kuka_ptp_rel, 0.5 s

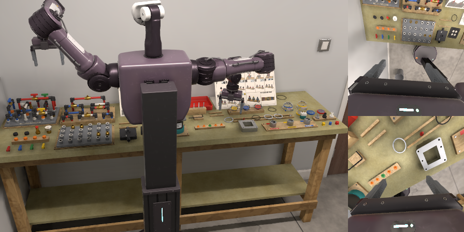R joints 104 83 -124 97 -70 0 -49, 394 -476 130, 0 0 -100, -47 -88 0, 110. L joints 16 146 -11 107 -84 55 95, 314 465 497, 0 0 -100, 0 -100 0, 110. Torso joints 858. Base. Camera -1292 133 1064, 86 -14 -49, -16 -99 0

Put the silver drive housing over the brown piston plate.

R: PTP_REL {A1 -7.52, A2 -2.92, A3 -2.63, A4 -20.71, A5 8.94, A6 8.78, A7 -35.59}
L: PTP_REL {A1 -0.08, A2 0.00, A3 0.04, A4 -0.04, A5 0.02, A6 0.01, A7 0.02}
